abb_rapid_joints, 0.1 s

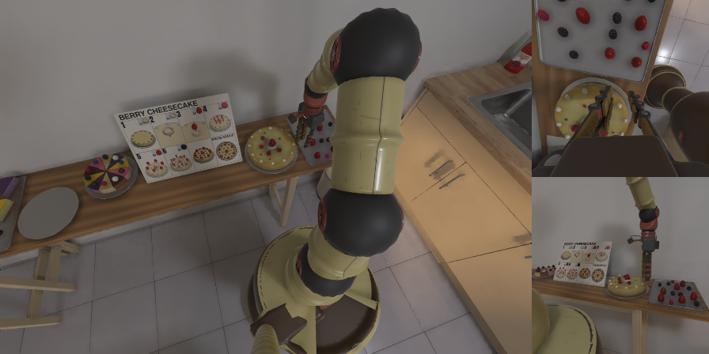R joints 33 9 34 95 1 41 55, 478 -281 115, 1 1 -100, -100 -2 -1, 31. Torso joints 250. Base. Camera 34 156 865, 43 -24 -87, -49 -87 0
MoveAbsJ [32.6,9.4,33.8,95.4,1.2,41.1,55.3], vmax, fine, tool0;
g_MoveTo 30.7;
Set_torso [250.4];
Set_base [0.0,0.0,0.0];

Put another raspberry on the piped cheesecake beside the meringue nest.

MoveAbsJ [38.0,10.7,34.8,95.2,-0.3,39.0,56.5], vmax, fine, tool0;
Set_base [-0.1,-0.2,0.0];
